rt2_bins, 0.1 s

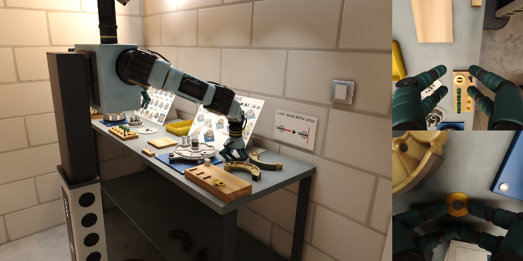R 537 -165 -8, 0 -1 -100, -33 95 0, 22, tips 19 -19 109, 19 20 109, -19 7 109, -19 -7 109. L 303 335 200, 0 0 -100, -100 -2 0, 32, tips 19 24 131, 19 -24 131, -19 -24 131, -19 23 131. Base. Camera -319 -1090 527, 55 79 -29, 82 -57 0

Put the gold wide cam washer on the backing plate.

0 128 128 128 128 128 128 241 128 134 125 128 120 123 128 121 123 128 135 123 128 128 128 128 128 128 183 128 128 128 128 128 128 128 128 128 128 128 128 128 128 128
